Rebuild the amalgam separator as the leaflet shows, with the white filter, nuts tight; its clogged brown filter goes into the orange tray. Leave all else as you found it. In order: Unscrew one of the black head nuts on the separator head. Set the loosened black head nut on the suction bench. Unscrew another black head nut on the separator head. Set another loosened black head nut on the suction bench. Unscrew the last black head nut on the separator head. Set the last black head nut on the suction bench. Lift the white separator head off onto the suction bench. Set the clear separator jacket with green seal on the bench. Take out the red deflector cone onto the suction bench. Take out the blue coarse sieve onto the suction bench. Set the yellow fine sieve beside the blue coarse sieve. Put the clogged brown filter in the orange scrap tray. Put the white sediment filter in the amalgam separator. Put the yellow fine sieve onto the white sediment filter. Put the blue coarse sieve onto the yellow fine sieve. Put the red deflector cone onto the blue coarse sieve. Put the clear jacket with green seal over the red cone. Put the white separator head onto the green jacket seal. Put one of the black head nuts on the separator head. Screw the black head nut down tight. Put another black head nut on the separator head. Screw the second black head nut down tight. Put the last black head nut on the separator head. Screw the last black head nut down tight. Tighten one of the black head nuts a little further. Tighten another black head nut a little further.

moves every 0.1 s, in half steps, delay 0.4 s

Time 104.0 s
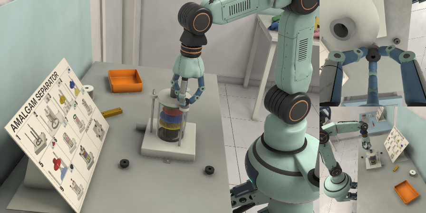C530 R529621460500600500575500434023t500481646i517510646m484510646e608543493

R502494501499476502500
Rt500512495i482491491m516492492
Rt500509496i485492493m513494494
hold
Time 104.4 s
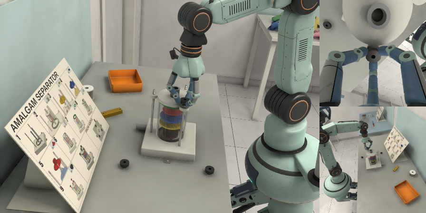C530 R529620460501600500600499508023t500481646i518509646m484510646e608543493

Ri485492492
R500494500t500509496i487493493m512495494
R500464500t500507497i489494495m510496496
R495438496500504500500t500506498i490495496m508497497
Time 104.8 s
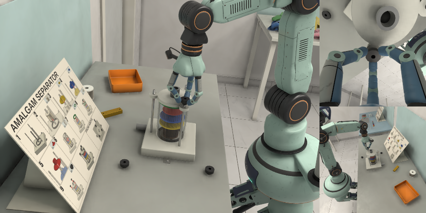C530 R529619460500600500598500519023t500481646i518510646m484510646e609543493

R475450471500524500500t500505498i491496496m507497497
R452480442501544498500
R441512428501552498500i490495495m508496496
R441534425500554500500t500506497m509496496
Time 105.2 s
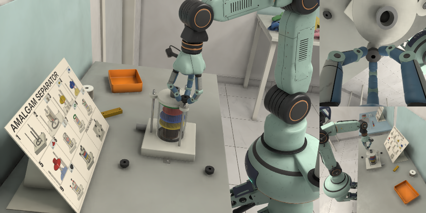C530 R529616460500600500598500519023t500481646i518510646m484510646e609543494

R445552432499552502500
R449566437499548502500
R458578451500536500500t500505498m508497497
R467588461499528502500
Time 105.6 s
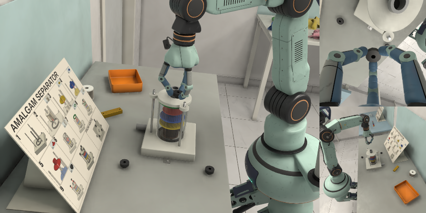C530 R521611450500600500600500491024t500480646i518510646m483510646e599546488

R475594471499524502500
R478598476499520502500
R480600477499518502500i491496496
R481600476499518502500
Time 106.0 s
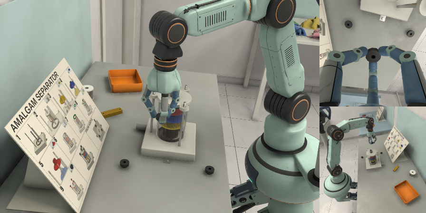C530 R510624436501600501590500457024t500480646i518510646m483510646e584552479

R483596477499518502500
R487588481499518502500
R494566489500514500500
R498540496500508500500
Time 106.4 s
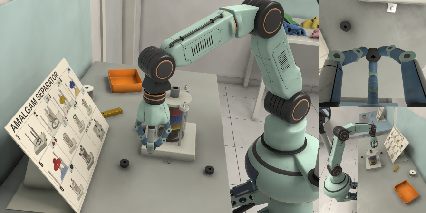C530 R505646430500600500582500443024t500480646i518510646m483510646e576559473

R500528500t500504499i493496497m506498498
R500522500t500503499i494497497m505498498
R500514500
Ri493497497
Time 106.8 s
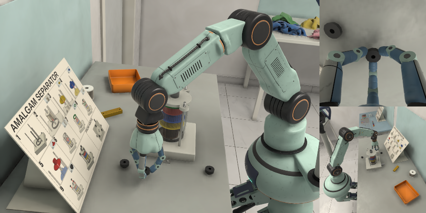C530 R502664426501600500574500433024t500480646i518511646m483510646e569565468

hold
hold
Rt500501499i496498499m502499499
Rt500499500i500499500m501500500
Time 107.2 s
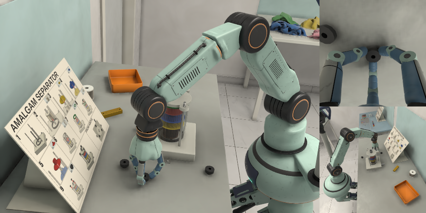C530 R502669426500600500573500432025t500480646i518511646m483510646e567567467

Rt500498500i502501500m498501500
R500494500t500496500i504502500m496502500
R500464503500502500500t500491500i508505500m491505500
R502428507500504500500t500497500i503502500m496502500
R505406515500510500500t500494500i505503500m494503500
R509400523500516500500t500496500
R510400528500518500500
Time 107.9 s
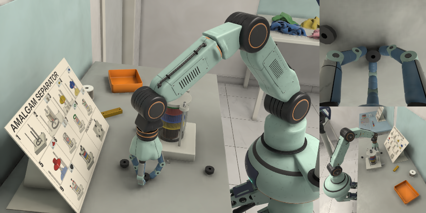C530 R502669426500600500573500432029t500478646i520511646m481511647e567567467

R510398528500518500500i502501500m498501500
R512398529501518498500
R514402530501520498500
R515410534501520498500
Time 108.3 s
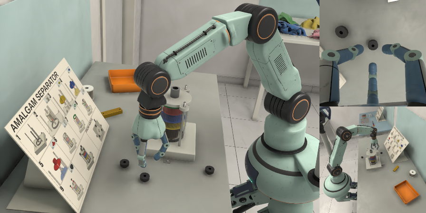C530 R503650429500600500568500427043t500471646i525515646m475515647e574560472

R517424536501520498500
R517442536500520500500
R517456538500520500500
R522464551501526498500
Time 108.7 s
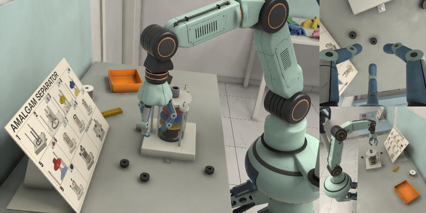C530 R506627436499600500557500418047t500469646i527516646m473516647e582554478

R527464566501532498500
R529470573500536500500
R529478573500536500500
R529482570501536498500
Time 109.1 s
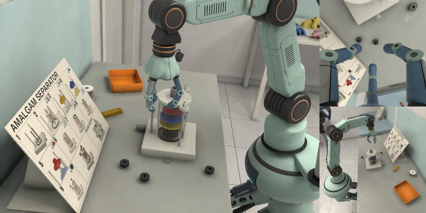C530 R510614444499600500544500410047t500469646i527516646m473516647e588550483

R529484570501536498500
R528496569501534498500
R526514562501530498500
R515546537501520498500
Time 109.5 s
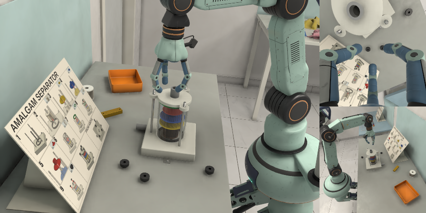C530 R516607459499600499519500402047t500469646i527516646m473516647e598546489

R505572512
R499568502t500505499i493496498m507496498
R498546499t500502500i498499500m502499500
R500524500t500507498i491495497m510495497
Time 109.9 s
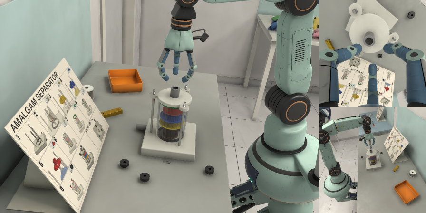C530 R522607474500600499492499400047t500469646i527516646m473516647e607544493

Rt500499501i502501501m498501501
hold
Rt500502502i499499502m501499502
hold
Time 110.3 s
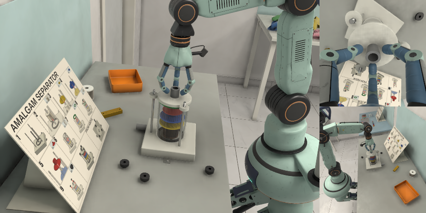C530 R522620476501600500489500401040t500471646i524514645m476514646e606544492

Rt500505500
Rt500506500i495497500m505497500
Rt500506500i495497500m505497500
Rt500506500i495497500m505497500
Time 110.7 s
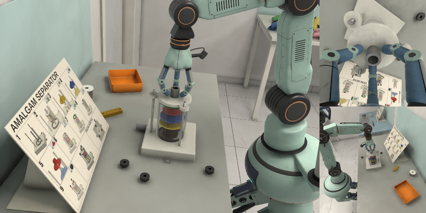C530 R523621476500600500489500401040t500472647i524514646m476514647e606544492

Rt500501500i499500500
Rt500509496i489494495m511494495
Rt500517491i480488487m520488487
Ri479488487m521488487
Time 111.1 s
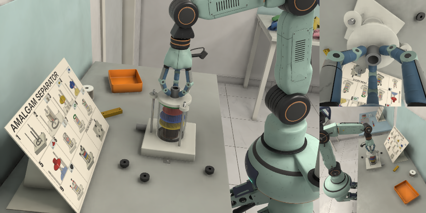C530 R522621476500600500489500401027t500479647i519511647m481511647e606544492

Ri480489488m519489488
Rt500515493i481489489
hold
hold
R501476498
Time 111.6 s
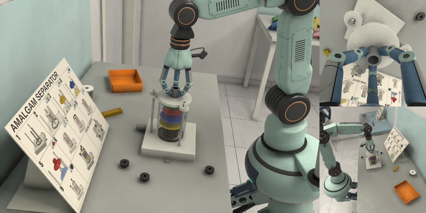C530 R522621476500600500489500401023t500481646i517510646m484509647e606544492

R501452498
R501426498
R500412506t500516492i479489488m520489488
R501432535t500518491i477487486m522488486
R504468569t500520490i475485484m525487484
R506498590t500521489i474484483m526486483
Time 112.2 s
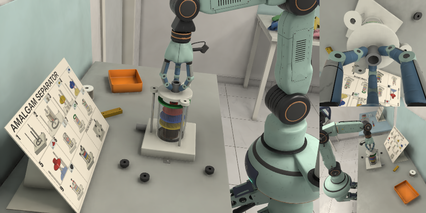C530 R523614476500600500489500401023t500481646i518510646m484509646e607544493

R507516599
R509526603m526487483
R509528603
R509532600
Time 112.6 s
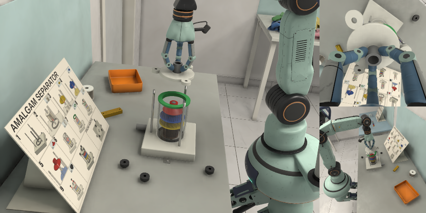C530 R523602486500600500489500401022t500481646i517510646m484509646e609543493

R509540600
R507552593
R506562582
R508570576
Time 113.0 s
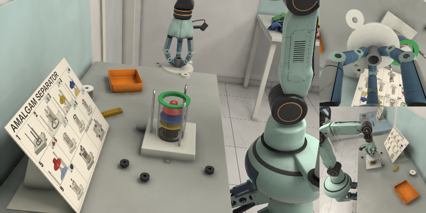C530 R525608508500600499489499401022t500481646i517510646m484508646e610543492

R510574574
R507574572
R505576573
R507576575t500520489i474484482m526489483
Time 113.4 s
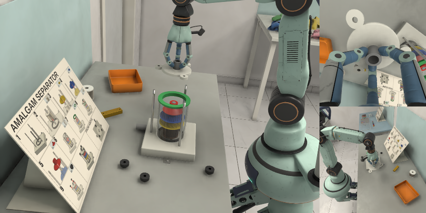C530 R526620528500600499489499401022t500481646i517510646m484508646e606544493

R508574573
R507576572
R505576571
R505576568
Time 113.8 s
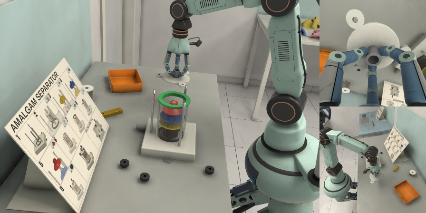C530 R528636544500600499489499401022t500482646i517510646m484508646e598546498

R504572559
R503556537
R501540511
R500530500
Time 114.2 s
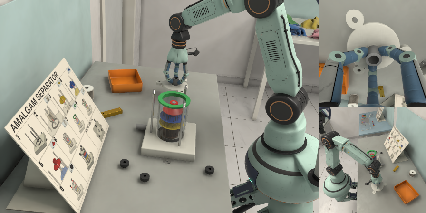C530 R529652560501600499489499401022t500482646i518510646m484509646e589550507

R500524500
R500512500
hold
hold
